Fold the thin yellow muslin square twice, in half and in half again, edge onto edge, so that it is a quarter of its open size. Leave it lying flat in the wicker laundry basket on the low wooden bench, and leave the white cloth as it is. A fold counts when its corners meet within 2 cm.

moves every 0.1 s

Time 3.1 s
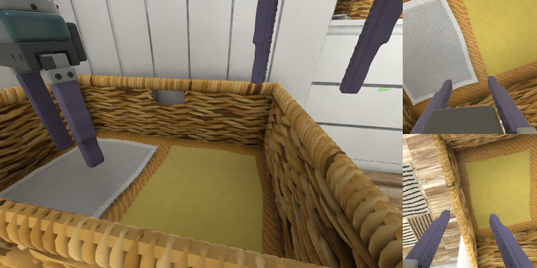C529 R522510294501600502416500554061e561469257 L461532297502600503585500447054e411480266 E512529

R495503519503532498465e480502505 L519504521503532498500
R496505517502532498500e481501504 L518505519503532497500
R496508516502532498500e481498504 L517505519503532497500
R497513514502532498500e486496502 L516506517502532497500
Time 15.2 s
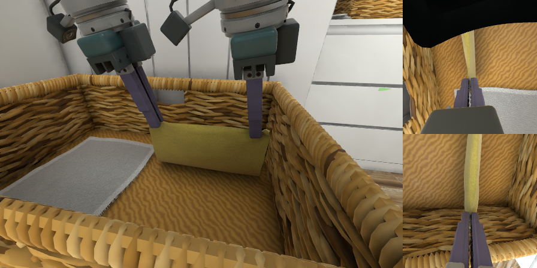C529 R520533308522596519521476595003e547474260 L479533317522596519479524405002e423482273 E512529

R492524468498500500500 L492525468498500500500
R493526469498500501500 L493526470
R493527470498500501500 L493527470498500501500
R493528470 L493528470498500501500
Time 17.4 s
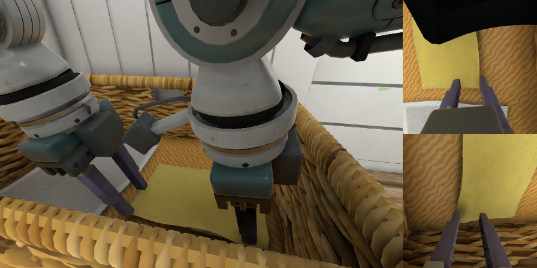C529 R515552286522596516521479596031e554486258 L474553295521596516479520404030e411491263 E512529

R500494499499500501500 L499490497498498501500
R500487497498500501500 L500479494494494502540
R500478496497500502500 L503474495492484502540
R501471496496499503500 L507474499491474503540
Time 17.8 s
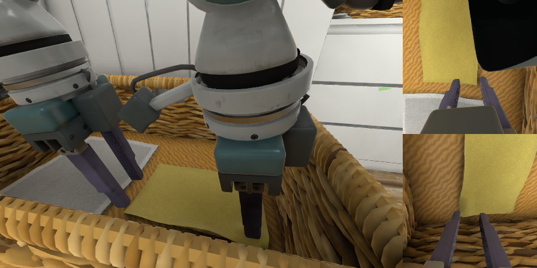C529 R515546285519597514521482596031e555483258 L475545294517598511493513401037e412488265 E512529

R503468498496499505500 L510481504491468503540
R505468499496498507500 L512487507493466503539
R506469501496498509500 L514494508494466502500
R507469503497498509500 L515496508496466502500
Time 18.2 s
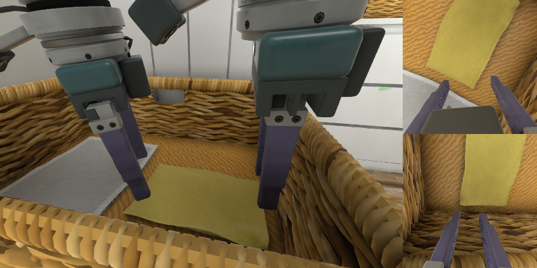C529 R517533285509599509520490597031e561478257 L479540296509599508537503407073e421487271 E512529

R508470505497498510500 L516499508496466502500
R509472507498498511500 L517500508496466502500e527498510
R511473509498498512500 L518501507496466502500
R512474512498497513500 L519502507496466502500
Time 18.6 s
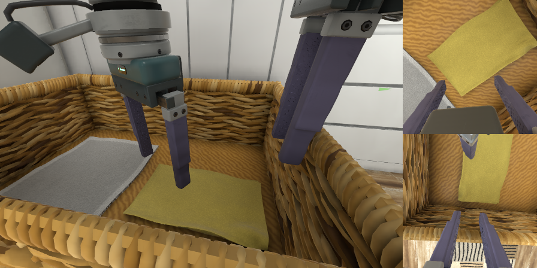C529 R521522288493600506518495598031e569474254 L486540299503600505575501434080e432487275 E512529

R513476514498497513500 L520503506496466502500
R514479516499497513500 L521503506497467501500
R513485516499498510500 L519503505497471501500
R511491515500498506500 L515503504498477501500
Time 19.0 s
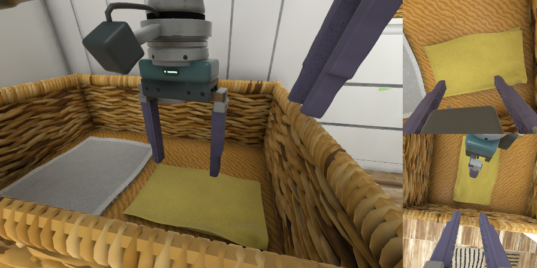C529 R526515294477597503515500599031e574472252 L494542301500600500596500471080e443488277 E512529

R506496509 L508502502499487500500
R502499504500499501500
hold
R500500500500500500500 L499500500500500500500
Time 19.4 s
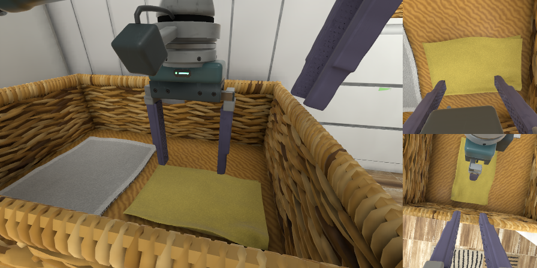C529 R527514296476597503514500599031e574472252 L495542302500600500598500478080e446488277 E512529

R500500500
hold
L501507501
L501520502
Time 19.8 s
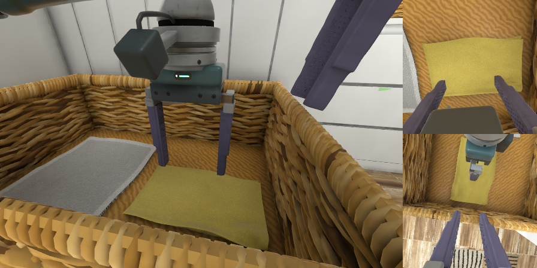C529 R527514296476597503514500599031e574472252 L495544302500600500598500479080e446489277 E512529

L501531503500499500500
L501536503
L501534502
L501527501
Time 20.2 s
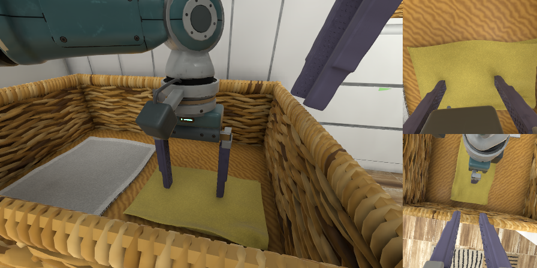C529 R527514296476597503514500599031e574472252 L496557303500600500598500479080e448494275 E512529

L500518500
L500509500
hold
L499504500
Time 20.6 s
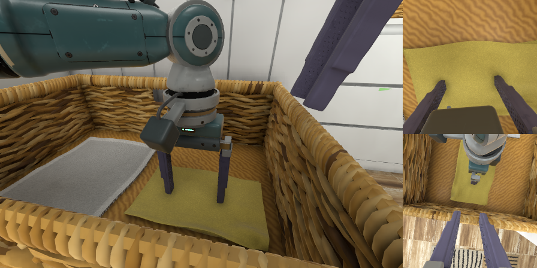C529 R527514296476597503514500599031e574472252 L496559303500600500598500479080e449496274 E512529

L499502500500505500500
L499501500500513500500
L499500499500525500500
L499501499500536500500
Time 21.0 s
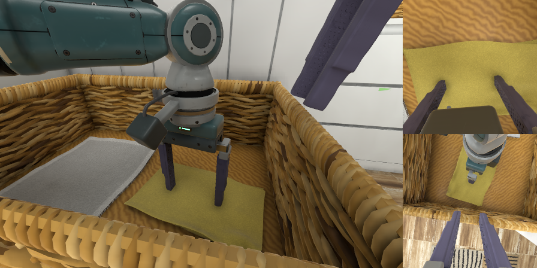C529 R527514296476597503514500599031e574472252 L496559303500600500591500458080e448495274 E512529

L500501499500543500500
L500501500500544500500
L500500500500545500500
L499501500500545500500
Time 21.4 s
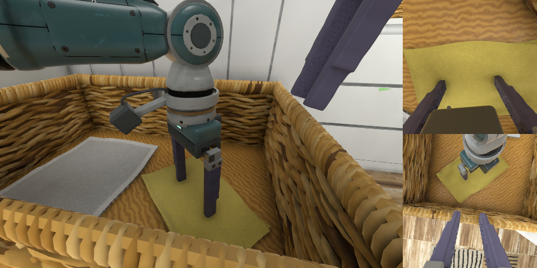C529 R527514296476597503514500599031e574472252 L496559303500600500551500414080e448494275 E512529

L499501499500545500500
L499501499500545500500
L500501499500541500500
L500501499500533500500
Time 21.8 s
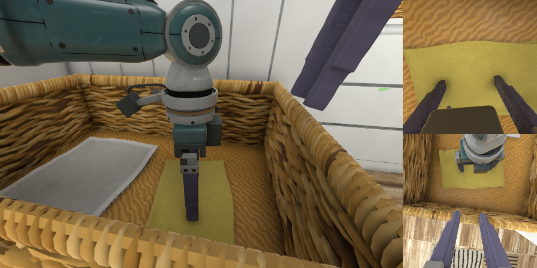C529 R527514296476597503514500599031e574472252 L496559303500600500496500400080e448493275 E512529

L500501499500522500500
L500501500500511500500
hold
hold
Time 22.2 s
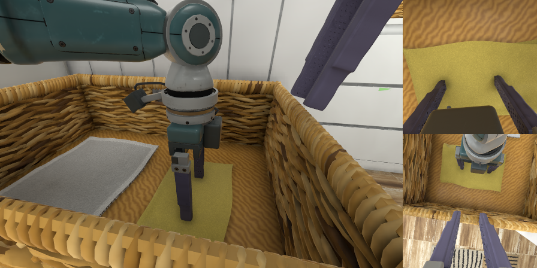C529 R527514296476597503514500599031e574472252 L496559303500600500481500402080e448493275 E512529

hold
R491504501 L498494499
R481510502 L496487499500499498490
R473519503 L492480499499499496460
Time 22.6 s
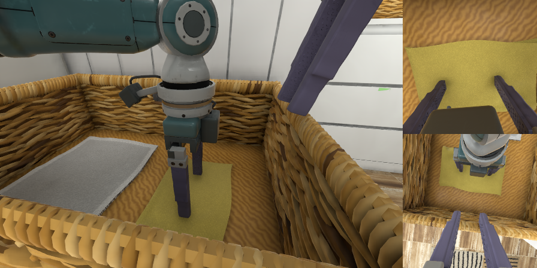C529 R522516296476597503514500599031e572473253 L495556303502600500482500402079e446492276 E512529

R470527503500499500500 L487477499499498494460
R471532504 L484477498498498493460
R473535503 L482479498498498492464
R475536503 L481481498498498491500
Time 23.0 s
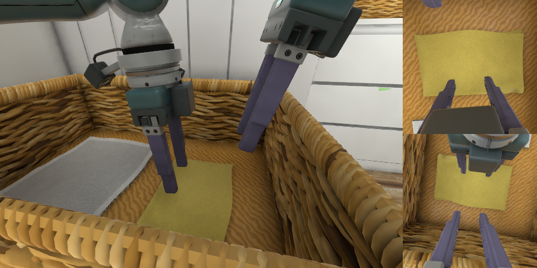C529 R511529298476597503513500599031e565478256 L488547302512599498484500401043e435490275 E512529

R476536503 L481483498498497490500
R479531503 L482487498498498491500
R484525502 L485490498499498493500
R492514501500499500500 L492494499499499496500
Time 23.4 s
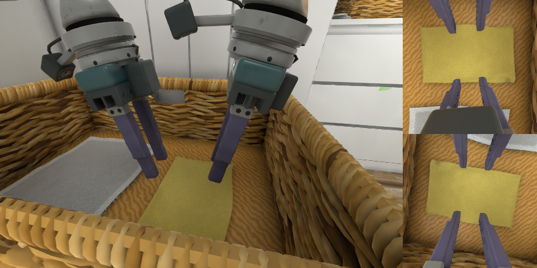C529 R504541298476597503513501599031e558484257 L482542302523597497488500401030e423489272 E512529

R498505501
hold
L501500500500500500500
hold
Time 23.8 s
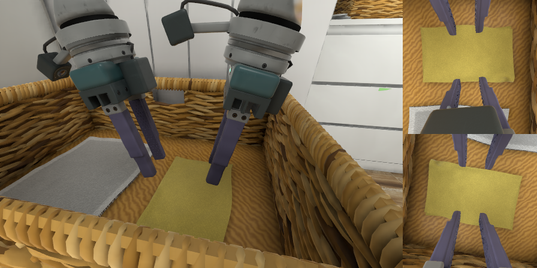C529 R503542298476597502512500599031e556485257 L482541301524597497488500401030e422489271 E512529

hold
R500507499 L501507499
R501519499 L504519499
R502529499 L506530498
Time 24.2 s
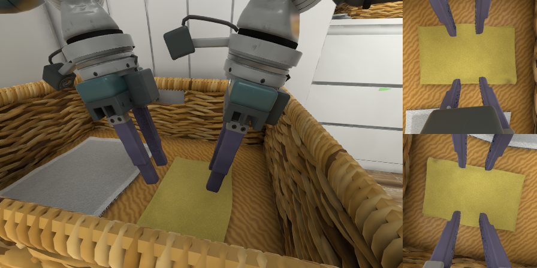C529 R504546298476597502512500599031e557486257 L482546301524597497488500401030e423490271 E512529

R502534499 L506535498500499500500
R501531499 L505532498
R500525500 L503525499
R499517501 L502517500
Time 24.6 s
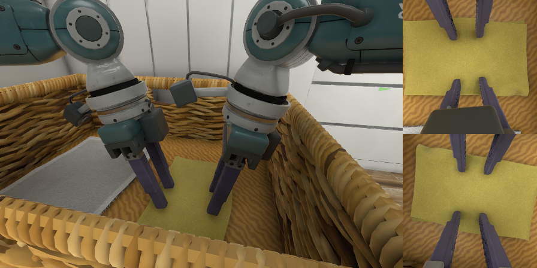C529 R504558298476597502512501599031e555492256 L484558301524597497488499401030e425496270 E512529

R499510501 L501510500
R499505500 L501505500
R500505499
hold
R500504499500500500500 L500504499
L499503499
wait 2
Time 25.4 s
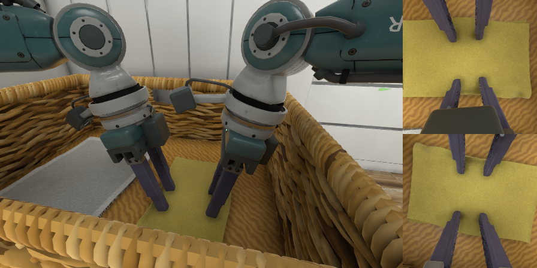C529 R504558298476597503512500599031e554493255 L484558301524597497488500401030e425496270 E512529

R500503499500500500490 L499503499500500500490
R501503499500500500490 L499503499500500500490
R500503499500500500490 L499503499500500500490
R500504498500500500490
R500504497500500500490 L500503499500500500490
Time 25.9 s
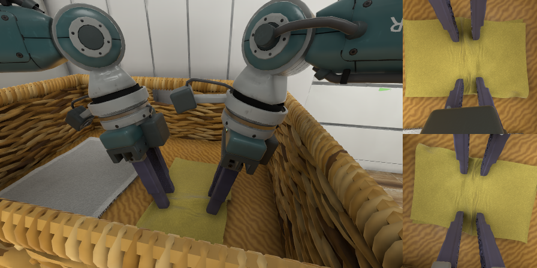C528 R504558298476597503512500599021e554493255 L484558301524597497488500401020e425496269 E512529

R500503497500500500490 L499503498500500500490
R500504498499500500490 L499503498500500500490
R501504498499500500492 L499503498500500501490
R501504498500500500495 L500503498499500501492
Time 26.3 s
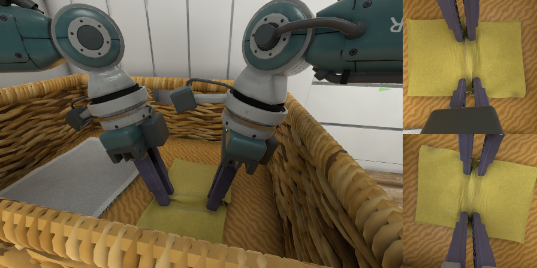C528 R503558299475597503512500599008e554493255 L484558301524597498488501401010e425496269 E512529

L500503498499500500495
R501504498500500499500
hold
L499504498
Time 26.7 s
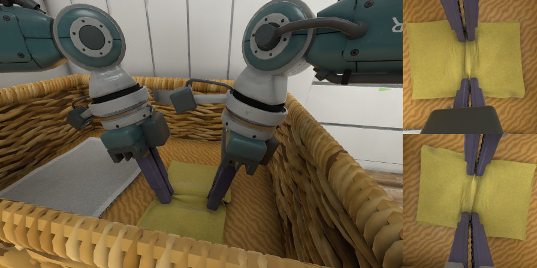C528 R503558298476597503512500599004e555493255 L485558301525597497488500401003e425496269 E512529

hold
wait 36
R501498498499500500500 L499498497
R501487497498500500500 L499487497498500501500
R500473495496500500500 L499473495496500501500
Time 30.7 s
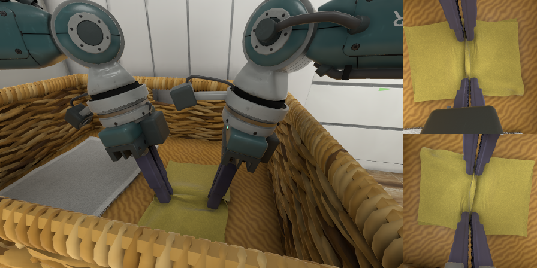C529 R504557298476597502512501599004e555492256 L484557300524597496488499401003e425496270 E512529

R499461492495500500500 L499462493495500501500
R499458487493500501500 L498458487493500501500
R498459479491500501500 L497459480491500502500
R497465471490500501500 L496465471490500502500
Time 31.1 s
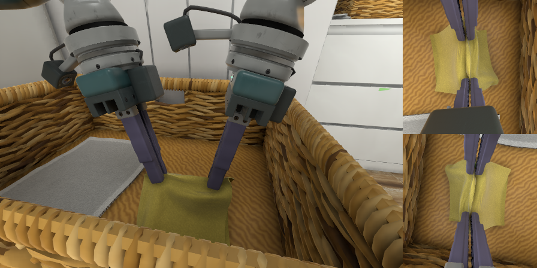C528 R503541293475597494512510599004e557485257 L484541295523597488488490401003e424490272 E512529

R495472464489500501500 L495473464489500502500
R495482463490500501500 L495482463490500501500
R496490467492500501500 L495490467492500501500
R498496477495500501500 L497496477495500501500
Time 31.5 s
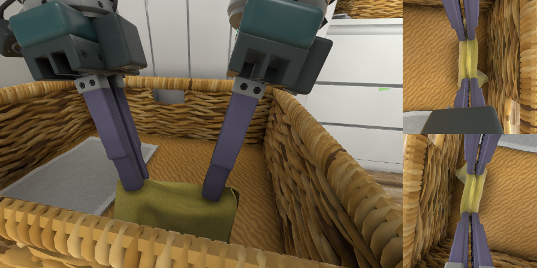C529 R501533280474595482512522597004e561483257 L482533282522595476489478403003e421488271 E512529

R499499489
L500501497
hold
hold
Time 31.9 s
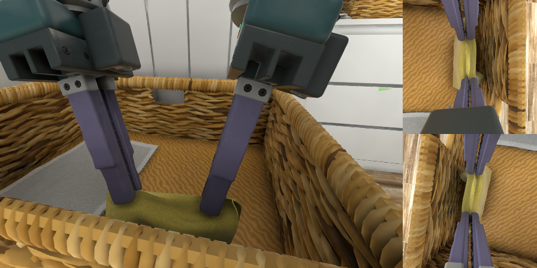C529 R501532277473594480512524596004e562484256 L482532279521594474489476404003e421488271 E512529

hold
hold
L500500500
hold
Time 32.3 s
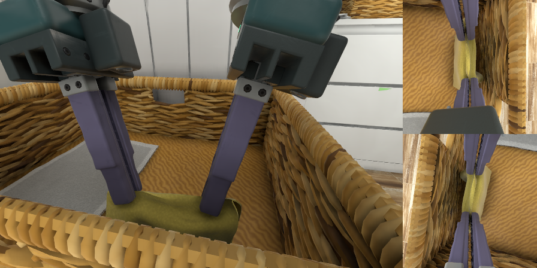C529 R501532277473594480512524596004e562484256 L482533279521594474489476404003e421488271 E512529

hold
hold
hold
hold
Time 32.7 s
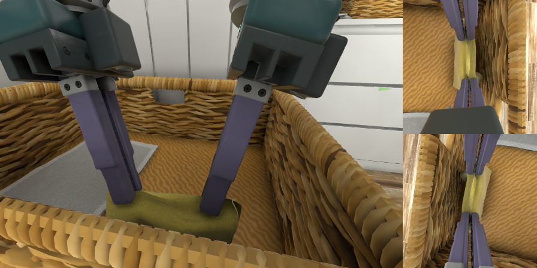C529 R501532277473594480512524596004e562484256 L482532279521594474489476404003e421488271 E512529

hold
hold
hold
hold
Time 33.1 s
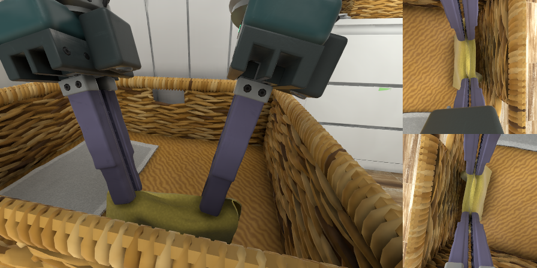C529 R501532277473594480512524596004e562484256 L482532279521594474489476404003e421488271 E512529

hold
R501507505 L500507505
R502513511 L501513512501500500500
R503515521502500499500 L502515522502500499500
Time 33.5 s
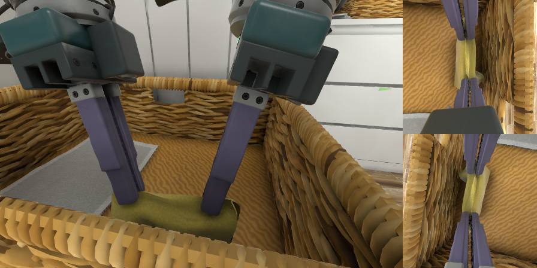C529 R501535279473594480511524596004e561484256 L482535281521594474489476404003e421489271 E512529

R504512529504500499500 L504512530504500499500
R504511534506500499500 L504511534505500499500
R504512535506500499500 L504511534507500500500
R504515533506500499500 L504514532507500500500
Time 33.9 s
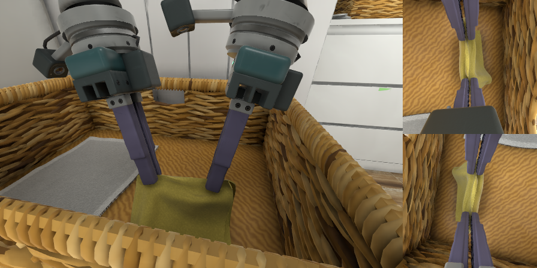C529 R503540291474595485512518598004e555484258 L484540293522595480488482402003e426490273 E512529

R504518531506500499500 L504518531507500500500
R504522528506500499500 L504522528506500499500
R503524526505500499500 L503524526505500499500
R502523521504500500500 L502522521
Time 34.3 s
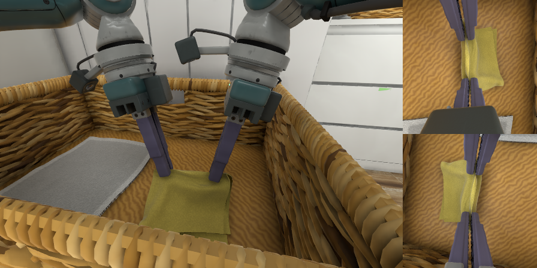C529 R504548302475596492512511599004e545485258 L485548305523596487488489401003e432492274 E512529

R501519516503500500500 L501519515502499500500
R501511509 L501512508
hold
L500500501501500500500
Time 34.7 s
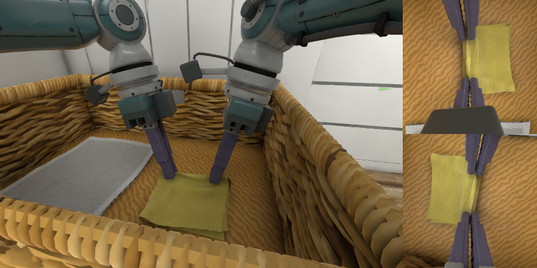C529 R505553306475597494511509599004e537486258 L485553309523597488488491401003e435493274 E512529

R501500501
hold
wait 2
R500500500500500500527 L500500500500500500528
hold
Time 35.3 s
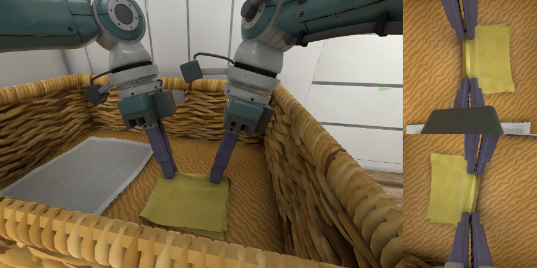C529 R505553307475597494512509599004e537486258 L485553309523597489488491401003e435493274 E512529

hold
hold
hold
hold
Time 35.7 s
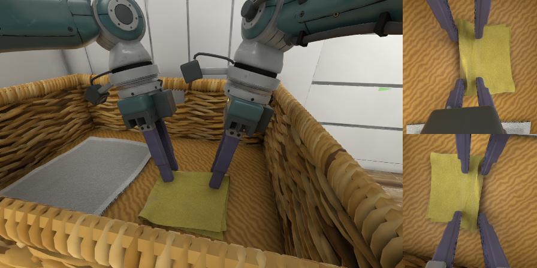C529 R505553306475597494512509599031e537486258 L485553309523597489488491401024e435493274 E512529

hold
hold
R500496502501500500500 L500496502
R500490506502500500500 L500489506502500500500
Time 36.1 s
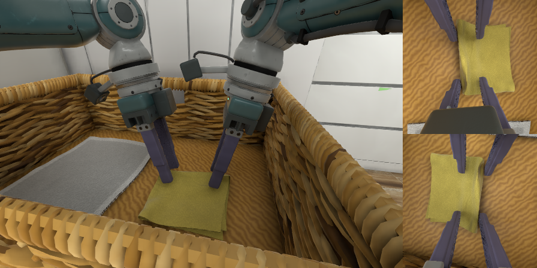C529 R505552307475597495512508599031e537486258 L485552310523597489488492401031e435493274 E512529

R501478508503500499500 L499478508503500500500e496487503
R501465507504500499500 L497466507504500499500e490482503
R502456502504500499500 L494456504504500499500
R502453497504500500500 L492453499504500499500
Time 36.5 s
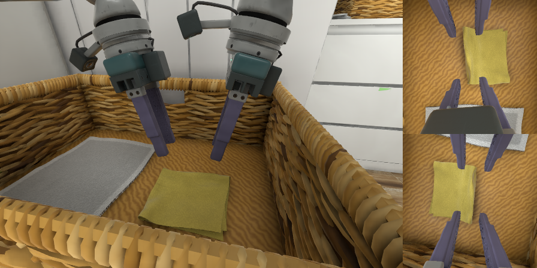C529 R505538309476597500512503599031e544481259 L484538312524597495488497401031e432487275 E512529

R501454494 L491453497503500500500
R501453493502500500500 L489453496
R500455494 L488455497501500500500
R501460496 L489461499
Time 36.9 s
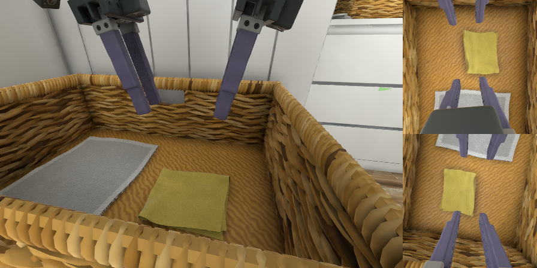C529 R506520307476597503512500599031e550472259 L479520310524597498489500401031e427479275 E512529

R501472498 L492472500
R501486499 L496486500
hold
hold
hold
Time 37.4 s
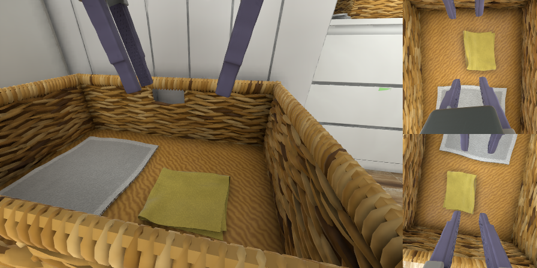C529 R506514306476597503512500599031e550468259 L478514310524597497488500401031e427476275 E512529

R501514501500500499470 L502514500500500500470
R502529503500500498500 L504529501
R504544504500500497500 L506544501
R505551504499500496500 L507551501
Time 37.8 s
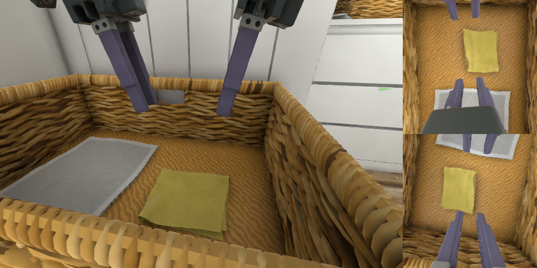C529 R507524307478598503512500599017e550473259 L479524311524597497488500401016e427481275 E512529

R505554505499500496500 L508554501
R505552505500500496500 L508552501e505520497
R504547504500500497500 L506547501
R503541503500500498500 L504541500
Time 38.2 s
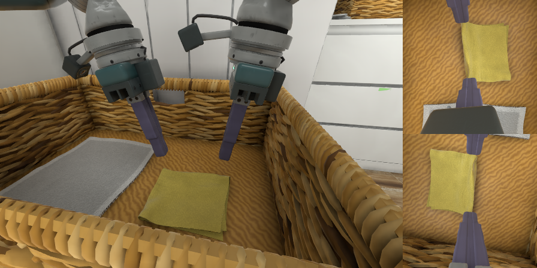C529 R509545309483599501512501599000e544482259 L482545311524597497488500401000e429489274 E512529

R501533501 L501533501
R500527500501500499500 L501527502
R500521499 L500520503
R500516499 L501516502
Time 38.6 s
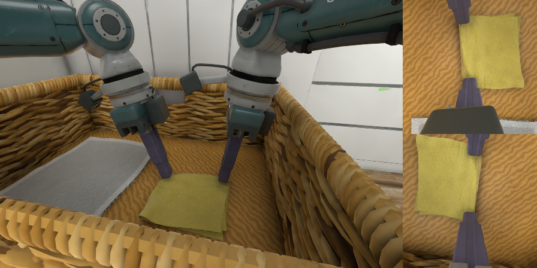C529 R509556309485599502512500599000e540487258 L483556312524597497488500401000e431494273 E512529

R500509499 L500509502
hold
R500501500
R500499500 L499499500
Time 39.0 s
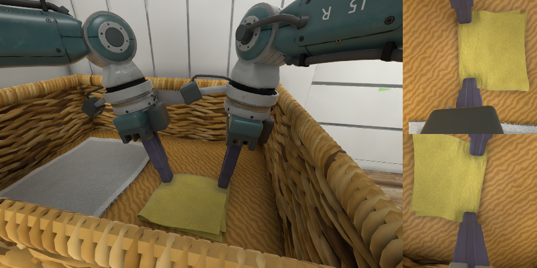C529 R509558309485599502512500599000e540488257 L483558312524597497488500401000e431495272 E512529

R500490500 L500490500
R500478500500500500530 L500478500500500500530
R499464500500500501500 L499464500
R498453499 L498453500
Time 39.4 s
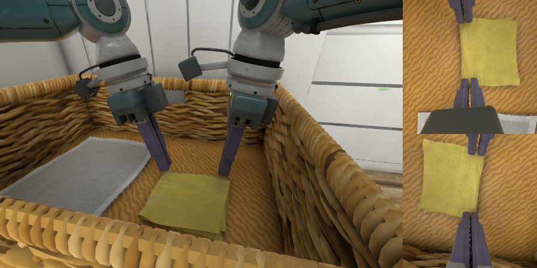C529 R509548309484599502512500599006e543485259 L482548312524597498488500401008e430492273 E512529

R497446498500500502500 L496447499
R496445496500500504500 L493445498
R495447495500500505500 L491447497
R495450495500500505500 L491450496e495475503
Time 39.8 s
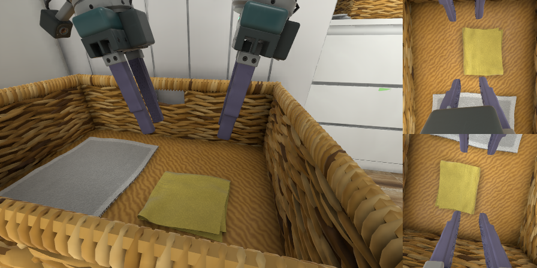C529 R507527307479598503512500599030e549475259 L480527311524597498489501401030e427483275 E512529

R495458496500500504500 L493458497e497478502
R496468497 L495468498e500483502
R498482498 L498482499
L500493499
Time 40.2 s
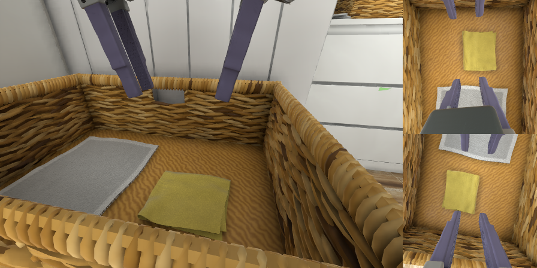C529 R506515306477597503512500599030e550469259 L478516310524597497488500401030e426476275 E512529

hold
hold
hold
hold
